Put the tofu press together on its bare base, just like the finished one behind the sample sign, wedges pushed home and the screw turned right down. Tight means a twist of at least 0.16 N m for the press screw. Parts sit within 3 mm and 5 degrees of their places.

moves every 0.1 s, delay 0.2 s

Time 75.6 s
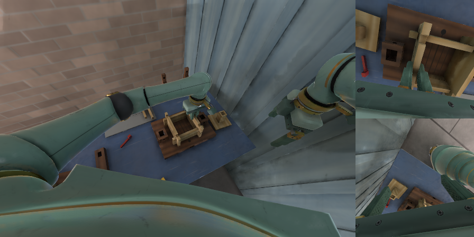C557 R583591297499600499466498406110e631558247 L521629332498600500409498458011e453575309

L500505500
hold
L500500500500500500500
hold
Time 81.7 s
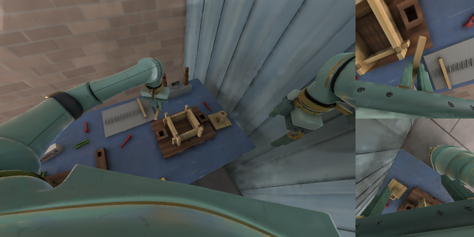C557 R583591297499600498466498406110e631558247 L479620338499600503403499525011e415572306

L541496462499535500500e532505504
L538496464499533500500e532505503
L530499471500527500500e527506501
L522503478500519500500e521508498
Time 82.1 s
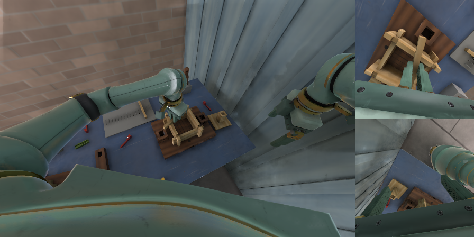C557 R583592297499600499466498406110e631558247 L498618321500600502431499572011e429576308

L513508487500511499500
L505511495500505499500
L500508498
hold
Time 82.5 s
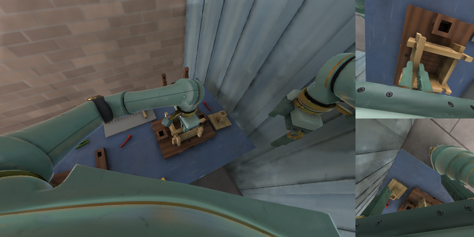C557 R583591297499600499466498406110e631558247 L508619312501600502457498590011e438579307

hold
hold
L500501500
L500503500
L500505499
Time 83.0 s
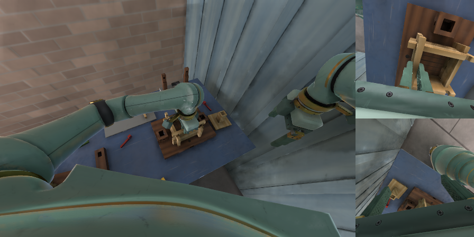C557 R583591297499600499466498406110e631558247 L508622311502600502458499591011e438581306

L500505499
L500505499
L499505499
L499504499
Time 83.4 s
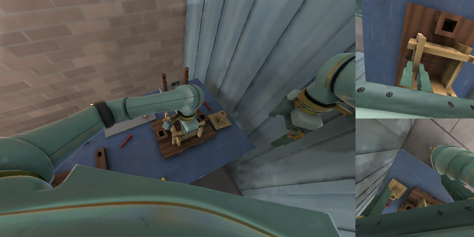C557 R583591297499600499466498406110e631558247 L508624311502600502458499591011e438582305

L500504500
L500505500
L500505499
L500505499
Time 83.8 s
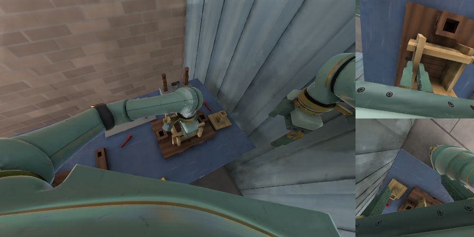C557 R583591297499600499466498406110e631558247 L508626311502600502458499591011e438584304

L500505499
L500504500
L500503500
hold
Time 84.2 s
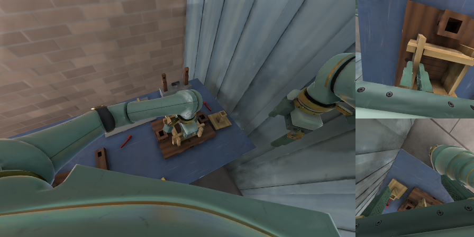C557 R583591297499600499466498406110e631558247 L508628311502600502458499591011e438585303

hold
L499500500500500500514
L499500500500500500512
hold
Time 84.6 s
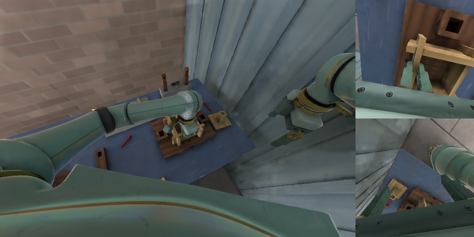C557 R583591297499600499466498406110e631558247 L508629311502600502458499591011e438586303

hold
L500496500
L499487500
L496480503500497500500
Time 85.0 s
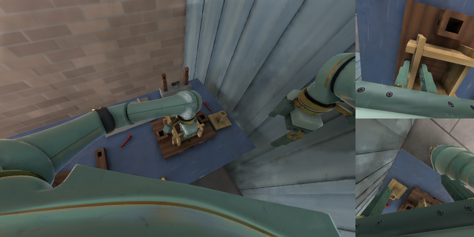C557 R583591297499600499466498406110e631558247 L508629311502600502458499591023e438586302

L489478508500492500500e491484510
L479481516500485500500e482485508
L468489525499477500500e472487504
L460497532499471500500e466491500
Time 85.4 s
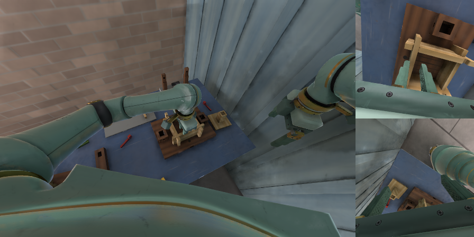C557 R583592297499600499466498406110e631558247 L506622313502600502453499588023e435581306

L457502535500468500500e465494496
L456504536500468501500e468494493
L455505537500467501500e472494492
L456505536500467500500
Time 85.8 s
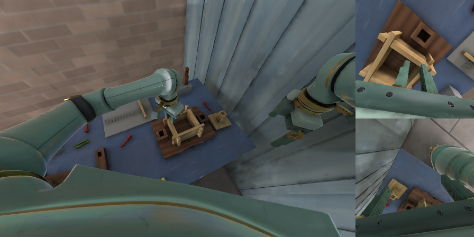C557 R583591297499600499466498406110e631558247 L490619326501600502421499561023e421576306

L456505536500467500500
L456506536501468501500
L457509534501469501500
L459514532501470500500
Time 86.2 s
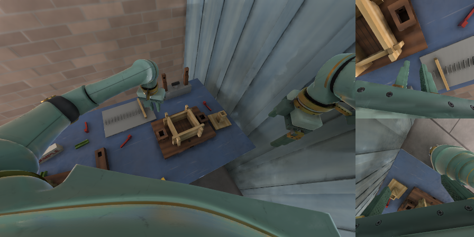C557 R583592297499600499466498406110e631558247 L468622344499600501400499509023e408573303

L465522528500473500500
L472527523500479500500
L480532516501486500500
L488533509501491500500
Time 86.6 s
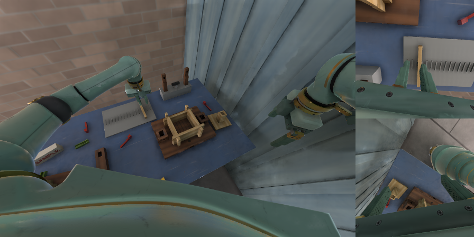C557 R583592297499600499466498406110e632558247 L452629356498600500405499469023e406573302

L495527504501496501500
L499518501
L501508500501500500500
hold
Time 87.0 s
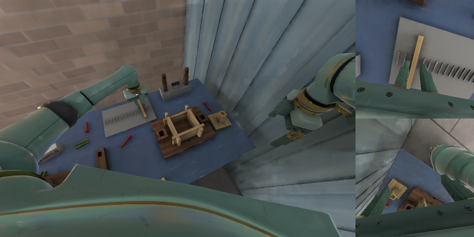C557 R583592297499600499466498406110e631558247 L446642361498600500411498454023e409577300

hold
hold
hold
L500507499
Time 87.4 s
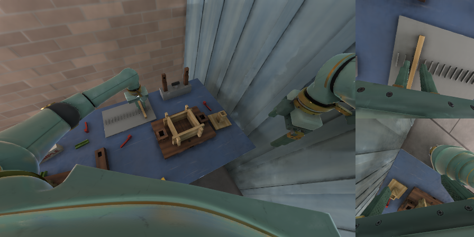C557 R583592297499600499466498406110e631558247 L446644361498600501411499454023e410578300

L500514499501501500500
L500515499
L499513500
L499509499
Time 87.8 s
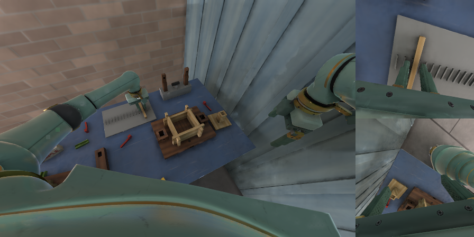C557 R583592297499600499466498406110e631558247 L446648361498600501411499455023e410579300

L499504499500500500477
hold
hold
hold
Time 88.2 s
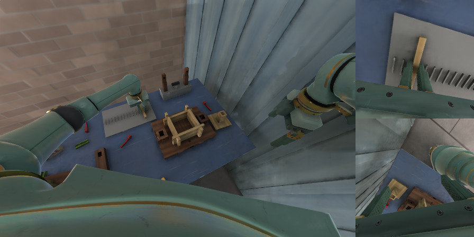C557 R583592297499600499466498406110e631558247 L446651361498600501411499455011e412581299

L500498500
L500489500
L501478499500502500500
L503465498500507500500
L506456498500513500500
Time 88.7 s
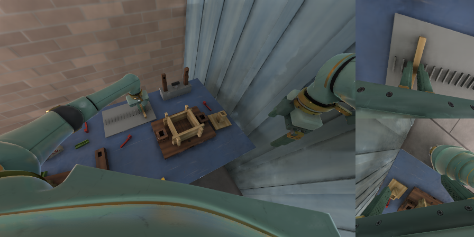C557 R583592297499600499466498406110e631558247 L446650361498600502411499455011e411580299

L509459497499522500500
L513467496499530500500
L516478495499534500500e505497505
L517486495500537500500
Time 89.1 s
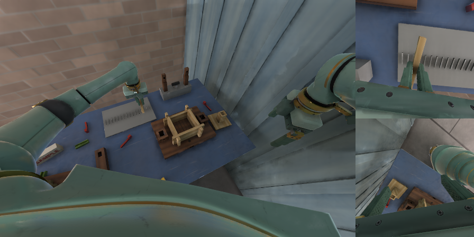C557 R583592297499600499466498406110e631558247 L448633360499600502403499475011e407574301

L517491495500539500500
L517494494500539500500
L517495494500539500500
L517495494500538500500
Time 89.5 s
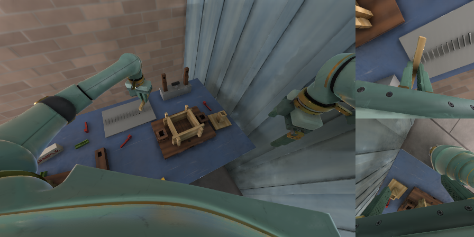C557 R583591297499600499466498406110e631558247 L455626358500600503405499530011e409573303

L517495494500538500500
L517495494500539500500
L518495494500539500500
L517496494500538500500e513505502
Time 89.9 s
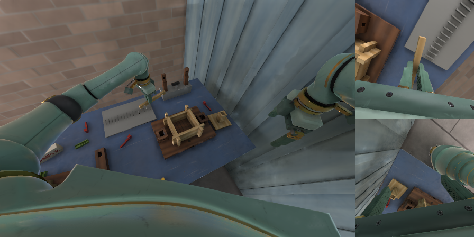C557 R583591297499600499466498406110e631558247 L463624356501600502438499579011e413574304

L517496495500539500500e513506502
L516496495500539500500e512504503
L517495494500538500500e512503503
L517495494500539500500e513502502
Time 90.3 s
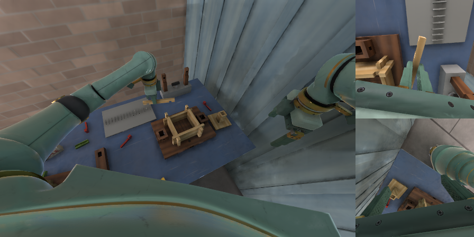C557 R583591297499600499466498406110e631558247 L471622354502600501494499600011e418576305

L517495494500539500500e513502502
L517495494500539500500e513503502
L517495495501538500500
L517495495500538500500
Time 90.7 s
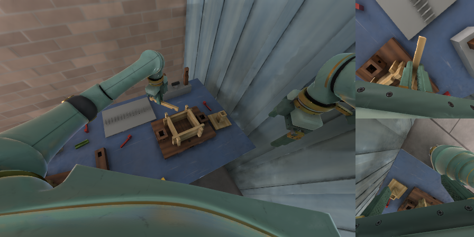C557 R583591297499600499466498406110e631558247 L479620352502600499552500585011e424577307

L517495494500539500500
L517495494500539500500
L518495493500539499500e516504499
L517495494500539499500e516505498
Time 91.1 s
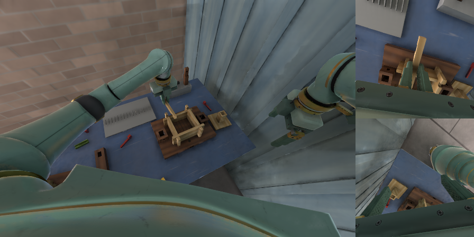C557 R583591297499600499466498406110e631558247 L487618349501600498591500541011e429577307

L516495494500538500500e516504499
L517495494500539500500e513498503
L517495495500539500500e511494504
L517495495500539500500
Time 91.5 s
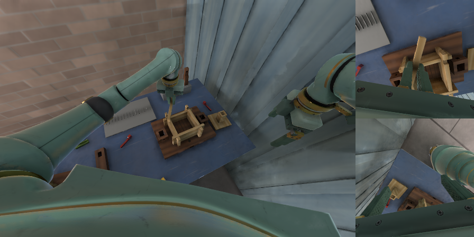C557 R583592297499600499466498406110e631558247 L495616346501600497598499482011e437579307

L517495494500537499500e511496503
L516497494500535499500e510496503
L513505496500530500500
L509512497500523500500
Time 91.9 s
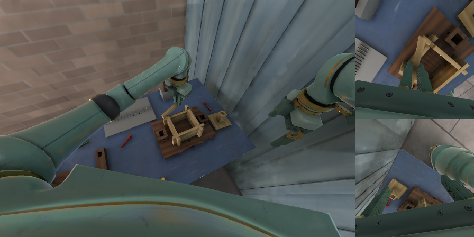C557 R583592297499600499466498406110e631558247 L503614344499600497571499430011e442577309

L505517498501513500500
L502518499501505500500
L501512499
hold
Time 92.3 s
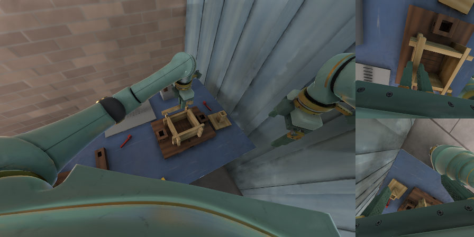C557 R583591297499600499466498406110e631558247 L507618342498600498543499410011e446580307

hold
hold
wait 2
L499502500
L499504500499501499500
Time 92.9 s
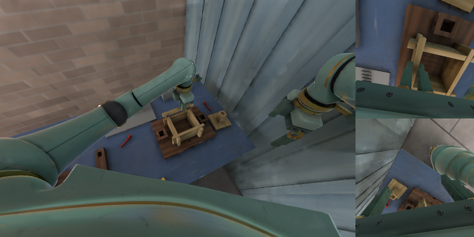C557 R583591297499600499466498406110e631558247 L507622342498600498542499409011e447582305

L499505500
L499505500
L500505499
L500505499
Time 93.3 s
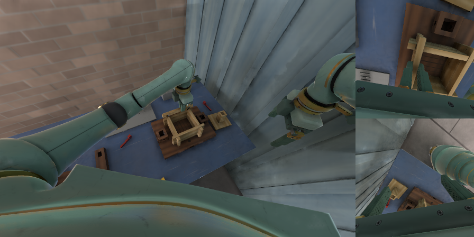C557 R583591297499600499466498406110e631558247 L507624342499600497541498409011e447583305

L500504500
L500504500
L500505499
L500505499
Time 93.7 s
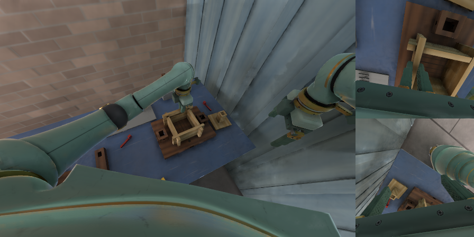C557 R583591297499600499466498406110e631558247 L507626342499600497541498409011e447584304

L500505499
L500506500
L499505500
hold
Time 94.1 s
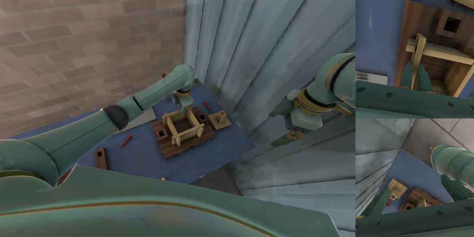C557 R583591297499600499466498406110e631558247 L507628342499600497541498409011e447584303

hold
hold
L499501500500500501514
L499501500500500501512
hold
